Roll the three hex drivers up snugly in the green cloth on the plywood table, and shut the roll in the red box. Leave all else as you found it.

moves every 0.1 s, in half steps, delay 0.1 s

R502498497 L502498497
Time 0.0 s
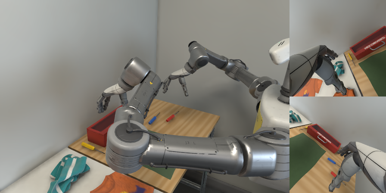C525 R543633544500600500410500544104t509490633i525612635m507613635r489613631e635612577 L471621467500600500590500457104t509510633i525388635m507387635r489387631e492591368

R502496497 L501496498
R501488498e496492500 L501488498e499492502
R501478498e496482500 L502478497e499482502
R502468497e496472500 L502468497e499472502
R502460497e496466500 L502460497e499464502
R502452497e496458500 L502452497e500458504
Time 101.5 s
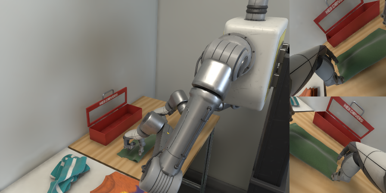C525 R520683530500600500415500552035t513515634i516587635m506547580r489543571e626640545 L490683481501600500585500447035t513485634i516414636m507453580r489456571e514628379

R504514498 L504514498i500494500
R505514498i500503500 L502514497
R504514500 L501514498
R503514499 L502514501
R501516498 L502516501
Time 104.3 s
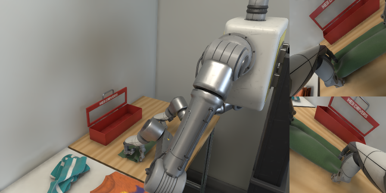C525 R520691530499600500415499552035t513515634i516585635m506547580r489543571e627641543 L490691481500600501585500447039t512488634i516413635m507453580r489456571e517630379

hold
R502502497t500503500i500495500 Li501505500
Rt500503500
Ri500495500 Li501505500
Rt501503500
Ri501495500 L505504498e495498502
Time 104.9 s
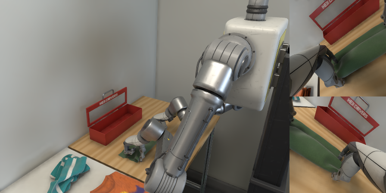C525 R520691530499600500415499552029t513519634i516582635m506547580r489543571e627641543 L490691481500600501585500447038t512489634i516416635m507453580r489456571e517630380

Rt501503501i501494500 Li501505500
Rt500503501
Rt500503500i500494500
Rt501505500i500494500 Li500505500
R501504498i500494500
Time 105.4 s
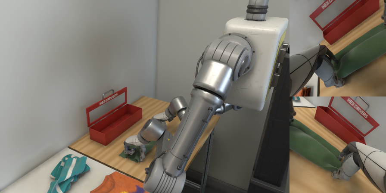C525 R520691530500600500415500552023t514523634i516578636m506547580r489543571e627641543 L490691481500600501585501447038t512489634i516418635m507453580r489456571e517630380

Rt501504500i500493500
Rt501504500i501493499 Li501505500
Rt501504500i501491499
Rt501504500
Rt501504500 L504504500i500505500
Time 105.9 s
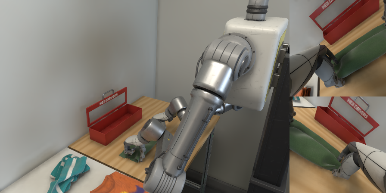C525 R520691530499600500415499552014t515529634i517572636m506547580r489543571e626641542 L490690481500600501585501447037t512489634i516419635m507453580r489456571e517630380

Rt501504500i500495500 Li500505500
Rt501505500i500495500 Li501506500
Rt501505500i500494500 Li501506500
Rt501505500i501493500 Li501507500
Rt501505500i501492500
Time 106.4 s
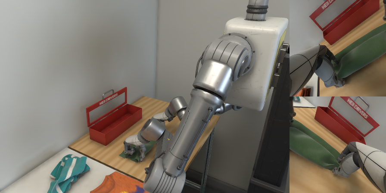C525 R520690530499600500415499552007t516534635i516568636m506547580r489543571e626641543 L490690482500600501585501447036t512489634i516420636m507453580r489456571e517630380

Rt501505500i501491499 Li501508499
Rt501505500i501489499 Li501508499
Rt501506500i502489498
Rt501506500i502490498 Li500506500
Rt501507499i501491497 Li500506500
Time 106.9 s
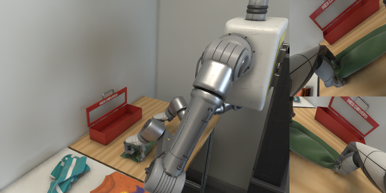C525 R520690530499600500415499552000t517540635i517561637m506547580r489543571e626641542 L490690482500600501585501447034t512489634i516425636m507453580r489456571e517630380

Rt501512496i502485495r500500499 L504506498i500507499
R503506499t503525489i505472488m501500497r500500497 Li501508499
Rt505537482i508461480 Li501508499
Rt505537482i508460479m500500496r500500497
Rt505537482m500500497r500500497 Li501507500
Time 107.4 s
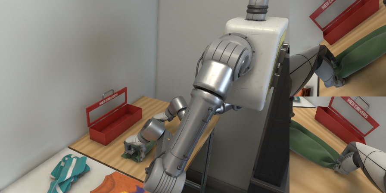C525 R520690529500600500415500552000t517542635i517559636m507547577r489544569e626641542 L490690482500600501585501447032t512489634i516430636m507453580r489456571e517630380

Rt505537482m500500497r500500497
Rt505537481m500500497r500500497 Li501507499
Rt505537481m500500497r500501497 Li501509499
Rt505537482m500500497r500501497 Li501509499
Rt505537482m500500497r500501497 Li501508499
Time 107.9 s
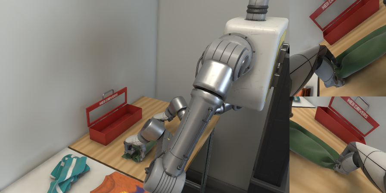C525 R520690529500600500415500552000t517542635i518558636m507547572r489544563e626641542 L490690482500600501585501447029t512489634i517435637m507453580r489456571e517630380

Rt505537482m500500497r500501498 Li501509499
Rt505537482m500501498 Li501508499
Rt505537482m500501498r499502499 Li501508498
Rt505537482m500501499 Lt501489500i502511497
Rt505537482 Lt502475497i504521491m500500498r500500498
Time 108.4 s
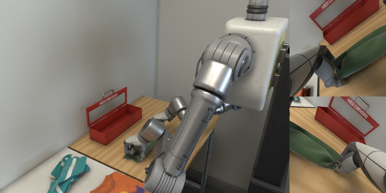C525 R520690529500600500415500552000t517542635i518558636m507548568r489546561e626641542 L490690482500600501585501447025t512489634i518443636m507453580r489456571e517630380

Rt505537481 Lt503463492i506530483m500500496r500500497
Rt505537482 Lt504463490i506526483r500500497
Rt505537482 Lt503470491m500500497r500500497
Rt505537482 Lt503469490i505522485m500500497r500500497
Rt505537482 Lt503469490m500500497r500500497
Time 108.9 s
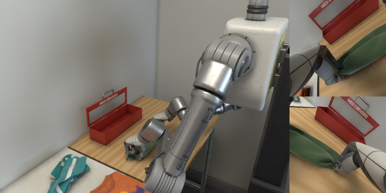C525 R520690529500600500415500552000t517542635i518558636m507548568r488547560e626641542 L490691481501600500585499447003t515475633i520458630m507453575r489456567e516630380

Rt505537482 Lt503468490m500500497r500499497
Rt505537482 Lt504465489m500500497r500499497
Rt505537481 Lt504465488m500500497r500499497
Rt505537481 Lt503465488m500500497
R503496499t505537482e498498508 L501494498t503465488m500499498r500499498
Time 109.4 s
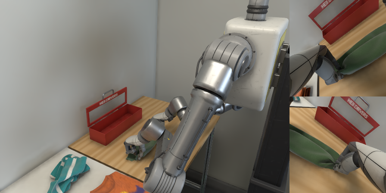C525 R520690529500600500415500552000t517542635i518558636m507548568r488547560e626641542 L490691481501600500585499447002t515473633i520457631m507453570r489455562e516630380

R503484499t505537482 L501482498t503465488m500499498
R502470501t505537482 L502468501t504465488m500499499r500499499
R503460499t505537481 L503458499t504465488
R503468499t505537481 L504466498t504465488
Rt505537482 Lt504465488
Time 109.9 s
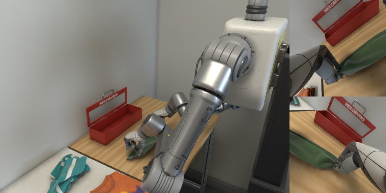C525 R520685529500600500415500552000t517542635i518558636m507548568r488547560e626641544 L490685481501600500585500447002t515473633i520456631m507452568r489454560e515629379

Rt505537482 Lt504465487
Rt505537482 Lt504465487
Rt505537481 Lt504465487
R503498499t505537481 Lt504465487
Rt505537482 Lt504465487
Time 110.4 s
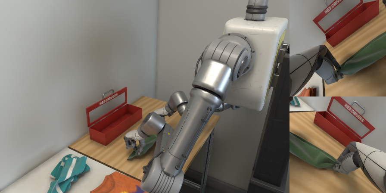C525 R520683529500600500415500552000t517542635i518558636m507548568r488547560e625640544 L490683481501600500585500447002t515472634i520456631m507452568r489454560e515629379

Rt505537482 Lt504465487
Rt505537482 Lt504465487
Rt505537482 Lt504465487
Rt505537481 Lt504465487
Rt505537481 Lt504465487
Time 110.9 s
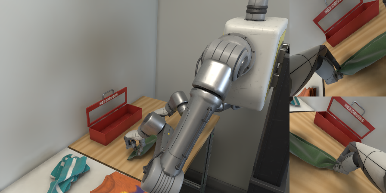C525 R520683529500600500415500552000t517542635i518558636m507548568r488547560e625640544 L490683481501600500585500447002t515472634i520456631m507452568r489454560e515629379

Rt505537482 Lt504465487
Rt505537482 Lt504465487
Rt505537482 Lt504465487
Rt505537481 Lt504465487
Rt505537481 Lt504465487
Rt505537482 Lt504465487
Rt505537482 Lt504465487
Rt505537482 Lt504465487
Rt505537481 Lt504465487
Rt505537481 Lt504465487
Rt505537482 Lt504465487
Rt505537482 Lt504465487
Rt505537482 Lt504465487
Rt505537481 Lt504465487
Rt505537481 Lt504465487
R500490500t505537482 L502488501t504465487
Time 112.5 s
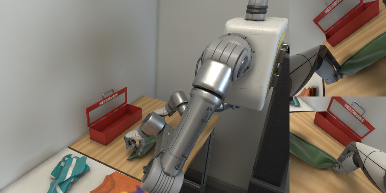C525 R520683529500600500415500552000t517542635i518558636m507548568r488547560e625640544 L490683481501600500585500447002t515472634i520456631m507452568r489454560e515629379

R498470503t505537482 L500470504t504465487e484494505
R496452507t505537482 L498452508t504465487e477490508
R497440510t505537481 L495440509t504465487e477490512
R494436510t505537481 L493434512t504465487e474490517
R491436516t505537482 L493434517t504465487i506525483e470492524
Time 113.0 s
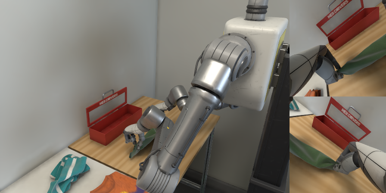C525 R519674531500600500415500552000t517542635i518558636m507548568r488547560e623640546 L489674483500600501585500447002t515472634i520456631m507452568r489454560e512627380

R482440527499500497500t505537482 L484438528498500499500t504465487
R474448542t505537482 L474448542498500496500t504465487
R465460558498500495500t505537481e454478541 L465462558496500495500t504465487
R458478570497500494500t505537481e453474547 L456478569496500495500t504465487
R453490575497500494500t505537482e456474542 L454490573496500495500t504465487
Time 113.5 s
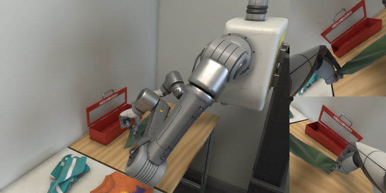C525 R514660538501600499415501552000t517542635i518558636m507548568r488547560e613637553 L484660490502600499585498447002t515472634i520456631m507452568r489454560e502625392

R455494571496502495500t505537482e459474536 L454492573497502494500t504465487
R462494559498502496500t505537481 L461494561t504465487
R473496544499500497500t505537481 L471496543499500497500t504465487
R485496526t505537481 L482496524t504465487
R494498510t505537482 L495496509t504465487
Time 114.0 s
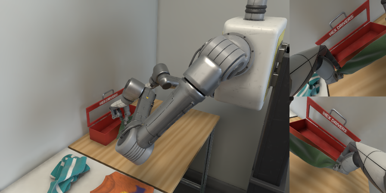C525 R501659557508600496415509553000t517542635i518558636m507548568r488547560e603630562 L472659510508600495584491447002t515472634i520456631m507452568r489454560e494622411

Rt505537482 Lt504465487
Rt505537482 Lt504465487
Rt505537481 Lt504465487
R503498499t505537481 Lt504465487
Rt505537481 Lt504465487
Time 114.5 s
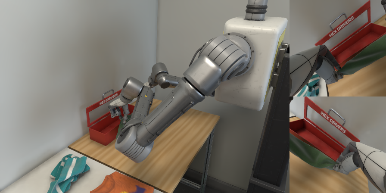C525 R500659559507600496415508553000t517542635i518558636m507548568r488547560e602630562 L471658511508600496584491447002t515472634i520456631m507452568r489454560e494621412

Rt505537482 Lt504465487
Rt505537482 Lt504465487
Rt505537482 Lt504465487
Rt505537481 Lt504465487
Rt505537481 Lt504465487
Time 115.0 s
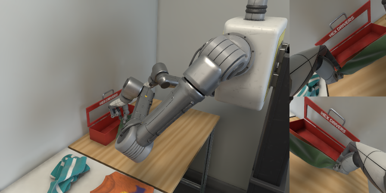C525 R500659559507600496415508553000t517542635i518558636m507548568r488547560e603630562 L471658511508600496584491447002t515472634i520456631m507452568r489454560e494621412

Rt505537481 Lt504465487
Rt505537482 Lt504465487
Rt505537482 Lt504465487
Rt505537482 Lt504465487
Rt505537481 Lt504465487
Rt505537481 Lt504465487
Rt505537481 Lt504465487
Rt505537482 Lt504465487
Rt505537482 Lt504465487
Rt505537481 Lt504465487
Rt505537481 Lt504465487
R497498501t505537482 L497498501t504465487
R481502512498500499500t505537482 L481502512t504465487
R463506525t505537481 L463506525498500499500t504465487
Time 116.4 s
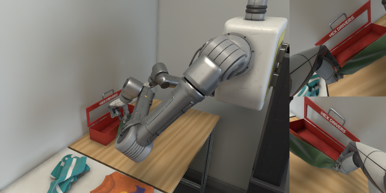C525 R500659559507600496415508553000t517542635i518558636m507548568r488547560e602630562 L470658511508600496584491447002t515472634i520456631m507452568r489454560e494621412

R449508533498500499500t505537481 L450508531t504465487e478478536
R444508537t505537482 L444506535499500497500t504465487e476476539
R445506536500500500500t505537482 L445506536t504465487e480478539
R450508531t505537481 L449510533t504465487
R462524522t505537481 L463526525t504465487
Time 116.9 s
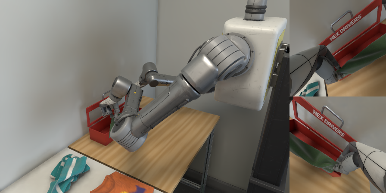C525 R486661568509599494416511552000t517542635i518558636m507548568r488547560e591625564 L457661520510599494584488447002t515472634i520456631m507452568r489454560e489616422

R476542514t505537481 L477544517t504465487
R489552507500500500500t505537482 L489554507t504465487
R498554503t505537482 L497554501500500500500t504465487
R502552501500502500500t505537481 L504554498t504465487
R503548499499502497500t505537481 L504550498499500497500t504465487
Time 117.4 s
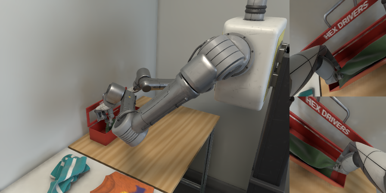C525 R480673572510599494416512552000t517542635i518558636m507548568r488547560e585624562 L450673524510599494584488447002t515472634i520456631m507452568r489454560e490617428

R504542498497500494500t505537481 L503540499498500495500t504465487
R504534498495500493500t505537482 L501532498497500494500t504465487
R503528499495500493500t505537482e481492501 L502528497495500493500t504465487
R504524498495500493500t505537481e481490501 L504524498495500493500t504465487
R503514499t505537481 L504514498t504465487
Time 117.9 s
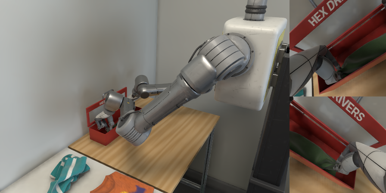C525 R480684571515598491417518553000t517542635i518558636m507548568r488547560e582624560 L450684524515598491583483448002t515473634i520456631m507452568r489454560e493619431

Rt505537481 Lt504465487
Rt505537481 L503498499500500500500t504465487
Rt505537481 Lt504465487
R503498499t505537481 Lt504465487
Rt505537482 L501498498t503466488i505524484
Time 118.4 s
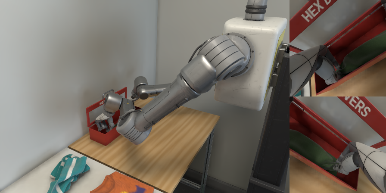C525 R480686571518598489417521552000t517542635i518558636m507548568r488547560e581624559 L451687524518598489583479448002t515473634i520456631m507452568r489454560e493618433

Rt503527488i505473487m500500503r501499502 Lt503472492i503514491m500500503r500501502
Rt500507496i501495497m500499506r501497507 Lt502485498i499492501m500501506r500501506
Rt498492499i498512500m500497509r500499507 Lt501495500i497477504m500503509r500504508
Rt498490500i498511499m500499508r500498508 Li496477503m500501508r500502508
Rt498489501i499511499m500500506 Li497481501m500500506r500501505
Rt499495500i499504499m500500502 Lt500502501i499494500m500500502
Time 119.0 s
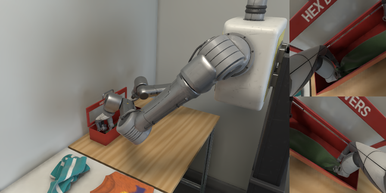C525 R480687571518598489417521552004t516536634i517566636m507546577r489545568e582624559 L451687524518598489583479448005t516466634i517436635m507454577r489457569e493618433

Rt500499500m500500501r500500501 Li500501500m499500501r500500501
Rt500501500i500499501
Lt501494499i501503499
R503494499i500499500 L503494499t501489498i501507498m500499498r500499498
R504476498503500506500 L504476498503500506500t501491498m500500496r500500497
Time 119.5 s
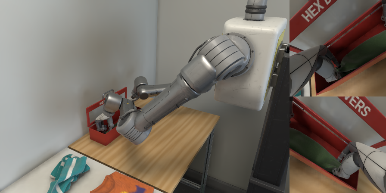C525 R480687571518598489417521552011t515531634i516570636m507547580r489543571e582624559 L451687524518598489583479448010t515468634i516430635m506454580r489457571e493618433

R504458498508500514500 L504456498509500512500t500496499i500503500r500500497e491498474
R506448494510500515500 L506446494510500515500t499500500i500499500m500500497r500500497
R507444492510500515500 L508442493509500517500t499502501i499498501m500500497r500500497
R511442493510500515500 L514436492511500518500i499498501m500499498r500499498
R516436488509500517500 L520432486512500516500t499508501i499496501m500500506r500500505
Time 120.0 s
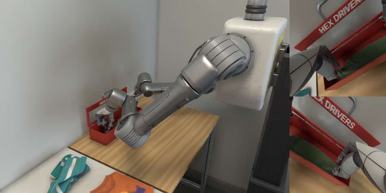C525 R481676571507600496416508553010t515532634i516569635m507547580r489543571e588626561 L451676523507600496584492447000t517460633i517435634m507453574r489456566e492619425

R524428477511500518500 L527428472510500515500
R529422466513500521500 L535430455506500513500e497502445
R520428440520500530500 L535448426503500506500e499500426
R503434417523500536500e527528460 L530472398e506500404
R473436418524500539500e497520457 L526486381499500497500e513494392
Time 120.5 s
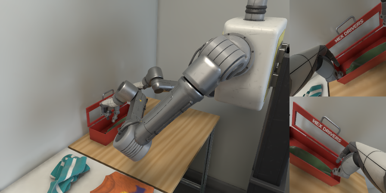C525 R485659566490599507416488553010t515532634i516569635m507547580r489543571e599631559 L457659516494600504584507447009t516467634i516431635m507453580r489456571e493620409

R443436438523500536500 L525492379498500496500e515488389
R420436471518498529500 L522496379496500495500e519480389
R410438497513498521500 L522496379496500495500e523472387
R412442510511500518500 L524496380496500495500
R423450509509500517500 L529496381496500495500
